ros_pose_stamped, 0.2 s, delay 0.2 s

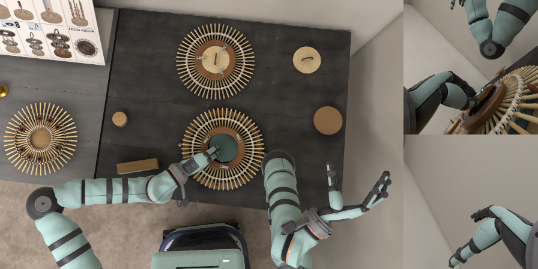R 419 -326 438, 94 -28 17, -33 -87 37, 81, tips 13 -10 103, 18 89 104, 3 89 105. L 514 -79 62, 35 -64 -69, -36 59 -73, 0, tips 13 -33 105, 17 -45 106, 4 -46 105. Base. Camera 430 -30 1137, 13 -1 -99, -11 -99 0
right_pose: {position: {x: 0.4192, y: -0.3257, z: 0.4381}, orientation: {x: 0.643, y: 0.033, z: 0.721, w: 0.255}}
right_gripper: {position: 0.0806}
right_thumb: {thumb_x: 0.0126, thumb_y: -0.0102, thumb_z: 0.1033}
right_index: {index_x: 0.0178, index_y: 0.0890, index_z: 0.1043}
right_middle: {middle_x: 0.0034, middle_y: 0.0895, middle_z: 0.1053}
left_pose: {position: {x: 0.5136, y: -0.0791, z: 0.0625}, orientation: {x: -0.243, y: 0.886, z: -0.384, w: 0.094}}
left_gripper: {position: 0.0001}
left_thumb: {thumb_x: 0.0125, thumb_y: -0.0329, thumb_z: 0.1048}
left_index: {index_x: 0.0168, index_y: -0.0453, index_z: 0.1058}
left_middle: {middle_x: 0.0036, middle_y: -0.0460, middle_z: 0.1048}
base: {forward: 0.0000, left: 0.0000, turn_left: 0.000}

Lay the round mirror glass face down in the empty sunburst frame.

right_pose: {position: {x: 0.4194, y: -0.3263, z: 0.4380}, orientation: {x: 0.643, y: 0.032, z: 0.721, w: 0.254}}
left_pose: {position: {x: 0.5137, y: -0.0805, z: 0.0669}, orientation: {x: -0.243, y: 0.887, z: -0.381, w: 0.093}}
left_gripper: {position: 0.0042}
left_thumb: {thumb_x: 0.0122, thumb_y: -0.0303, thumb_z: 0.1052}
left_index: {index_x: 0.0168, index_y: -0.0474, index_z: 0.1055}
left_middle: {middle_x: 0.0036, middle_y: -0.0489, middle_z: 0.1048}
